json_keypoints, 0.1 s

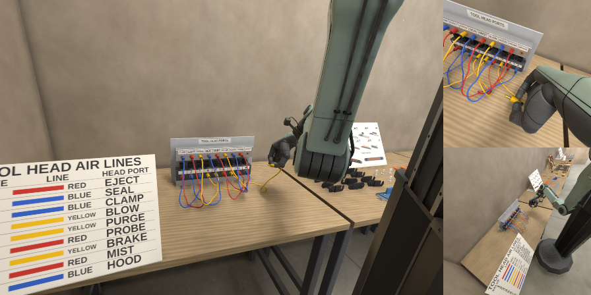R 230 -399 155, 9 38 -92, 64 -73 -24, 0, tips 22 41 129, 25 68 131, 8 54 76, -13 51 67. Base. Camera 103 386 491, 41 -85 -32, -89 -45 6
{"arm": {"points": [219.3, -445.3, 265.0, 223.9, -391.8, 157.2, 236.8, -406.7, 152.2], "thumb": [22.2, 41.5, 128.6], "index": [24.6, 68.0, 130.6], "middle": [8.3, 54.0, 76.1], "ring": [-13.4, 51.5, 67.5]}, "base": [0.0, 0.0, 0.000]}

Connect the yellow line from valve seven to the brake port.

{"arm": {"points": [221.2, -447.7, 273.3, 237.0, -394.8, 166.3, 246.1, -411.9, 161.1], "thumb": [23.2, 46.6, 126.9], "index": [25.6, 62.6, 127.7], "middle": [8.3, 54.0, 76.0], "ring": [-13.4, 51.1, 67.7]}, "base": [-0.1, 0.0, 0.000]}
